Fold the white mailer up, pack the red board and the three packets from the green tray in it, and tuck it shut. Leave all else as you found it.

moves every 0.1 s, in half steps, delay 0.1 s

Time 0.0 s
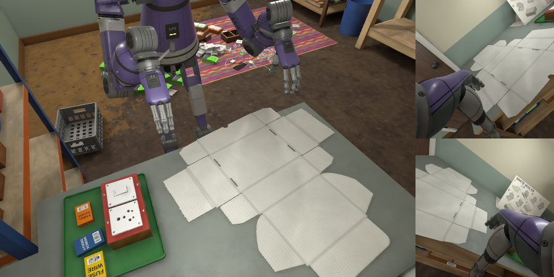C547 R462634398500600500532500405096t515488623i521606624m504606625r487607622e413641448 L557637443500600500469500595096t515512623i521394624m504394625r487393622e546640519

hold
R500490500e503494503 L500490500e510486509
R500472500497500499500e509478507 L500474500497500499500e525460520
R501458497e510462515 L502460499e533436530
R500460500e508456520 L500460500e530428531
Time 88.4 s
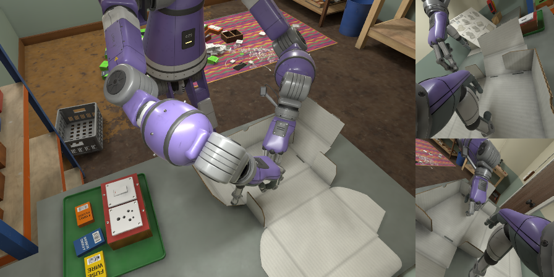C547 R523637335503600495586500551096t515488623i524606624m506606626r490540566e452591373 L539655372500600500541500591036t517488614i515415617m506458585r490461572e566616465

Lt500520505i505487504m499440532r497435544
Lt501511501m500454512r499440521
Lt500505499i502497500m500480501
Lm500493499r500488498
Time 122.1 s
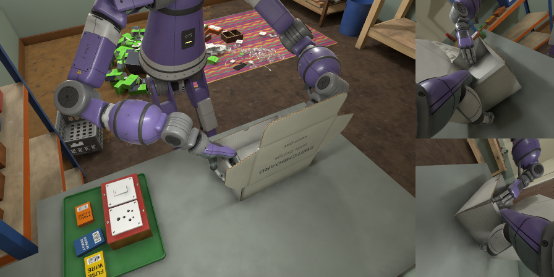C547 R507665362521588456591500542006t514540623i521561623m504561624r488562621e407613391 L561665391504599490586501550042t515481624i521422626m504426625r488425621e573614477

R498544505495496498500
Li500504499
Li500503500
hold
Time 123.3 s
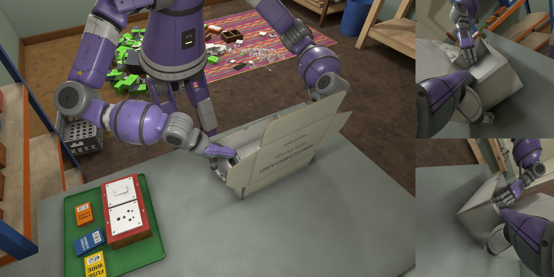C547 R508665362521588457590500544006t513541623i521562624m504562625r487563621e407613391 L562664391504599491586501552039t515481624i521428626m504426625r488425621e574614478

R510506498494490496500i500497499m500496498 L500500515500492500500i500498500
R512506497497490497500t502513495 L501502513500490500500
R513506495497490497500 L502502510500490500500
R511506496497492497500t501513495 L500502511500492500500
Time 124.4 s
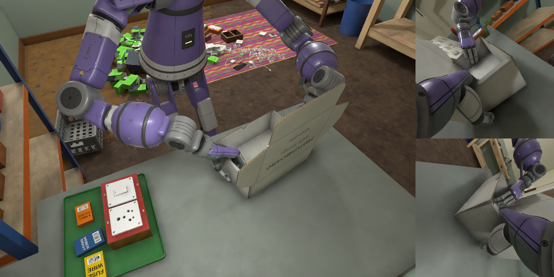C547 R510665362525587458585500552005t514541623i521561624m504562624r488563621e410612389 L562664395505599491581501559040t515481624i521426626m504426625r488425621e575615484

hold
Rt500513495
hold
hold
R499492498t500508497i500498499m500498499r500498500 Lt500505501i500495500m500495501r500495500
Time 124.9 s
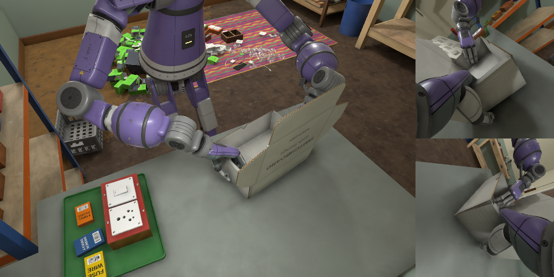C547 R510665362525587458585500552005t514541623i521561624m504562624r488563621e410612389 L562664395505599491581501559040t515481624i521426626m504426625r488425621e575615484

R499476498t500501500i500499500m500499500r500499500 Lt500510501i500489500m500489501r500489500
R502464499t500499500i500501500m500501500r500501500 Lt500514500i500485500m500486500r500486500
R501458502502500499500t501499500i500502500m500502500r500502500 L501494502i500487500
R501446504513498506500t500500499i500504500m500503500r500503500 L501458504503502501500i500490499
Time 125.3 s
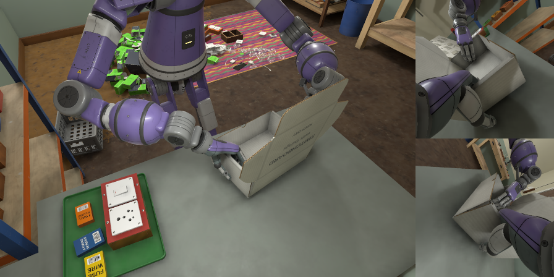C547 R510658362525587458586500552010t514538624i521562623m504563625r487564622e408610387 L562664395505599491581501559066t515493624i521412626m504413625r488412621e575615484

R501434502523496515500t500499499i500504500m500503500r500503500 L503418503503504503500i500497500m500498500
R498426501529496519500t500489500i500509501m500507500r500506499 L505398507503504503500i500501500
R489430500531498518500t500481501i500515502m500513501r500511500 L505402513503502503500
R469444486529504512500t501477501i500520502m500517501r500512500 L518418519504492505500
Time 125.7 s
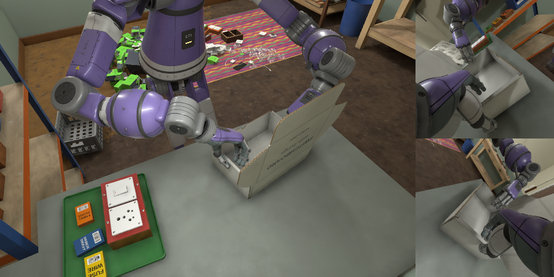C547 R510645363517595473584500554020t514533623i521568624m504568625r487569621e412605382 L563647396504600492582501557071t515496624i521409625m504411625r488411621e579610483

R446458472525510509500t501478501i500521501m500518501r500515501 L532434526503480507500
R428470459522516506500t501479500i500519500m500518500r500517500 L544448534501472508500
R417476453520522503500t500480500i500519499m500518499r500518500 L554456543499466509500
R410482452519522503500t500483500i500518497m500518500r500517499 L559460546499464509500
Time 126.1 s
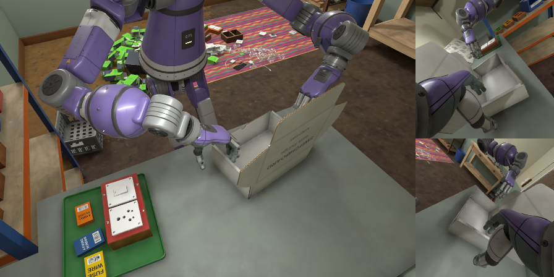C547 R497637357510599489589496546071t515506625i521594626m504590626r487588622e409599380 L570633402500600494572504569070t515496624i521410625m504411625r488411621e583604489

R407484450517518504500t500482497i500517494m500518497r500520497 L556460545499462509500
R406488457512512504500t500482493i499514492m500517494r500517496 L556460545498462507500
R406492464508508503500t500483491i499514490m500513492r500516493 L552462540500468506500
R401496468504504505500t499487493i500512492m500511493r500510494 L534476525500480504500
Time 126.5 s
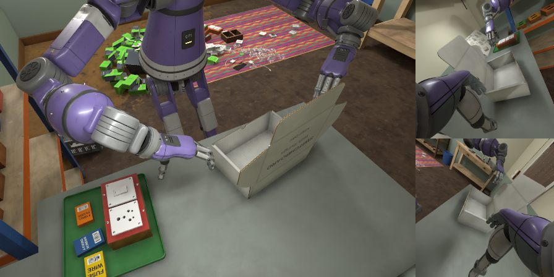C547 R474633347507600499594494534096t515481619i521616618m504614620r487613618e395591384 L584623413496600492547509588070t515496624i521410625m504411625r488411621e587597506

R405502471500498506500t500493495i500506495r500508495e461464515 L512494508
R399504473500496506500t500497498i500501500
R401500477500496506500i500497502
R396502481498496507500
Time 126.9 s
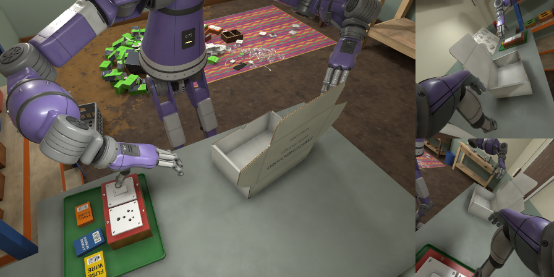C547 R453633341504600500593497535096t515474615i521622614m503621616r487621613e386584388 L585622414495600492545510589070t515496624i521410625m504411625r488411621e587597508

R403500482498494505500 L498500501
R442502490
R479500495
hold
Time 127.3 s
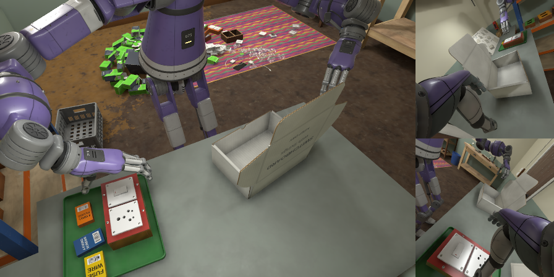C547 R439633339502600499593499538096t515474615i521620615m503621616r487621613e383580390 L585622414495600492545510589070t515496624i521410625m504411625r488411621e587597508

hold
hold
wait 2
R502500499 L500498500
hold
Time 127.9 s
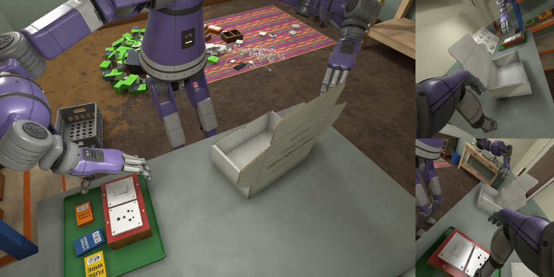C547 R439633339501600499593499538096t515474615i521620615m503621616r487621613e383580390 L585622414495600492545510589070t515496624i521410625m504411625r488411621e587596508

hold
hold
R498540501
R497578499500502500500
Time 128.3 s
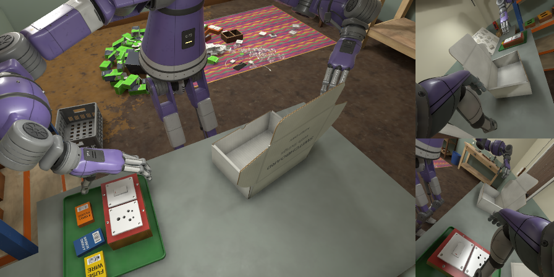C547 R439636339501600499593499538096t515474615i521620615m503621616r487621613e383581390 L585622414495600492545510589070t515496624i521410625m504411625r488411621e587596508

R497586499
R496574500
R498562501
R500554500
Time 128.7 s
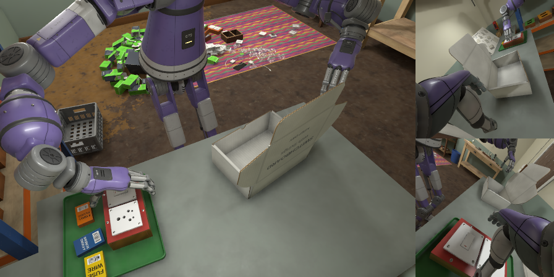C547 R439653339501600499593499537096t515474615i521620615m503621616r487621613e386588390 L585622414495600492545510589070t515496624i521410625m504411625r488411621e587596508

R502548499
R501544502
R500528500
R500510500
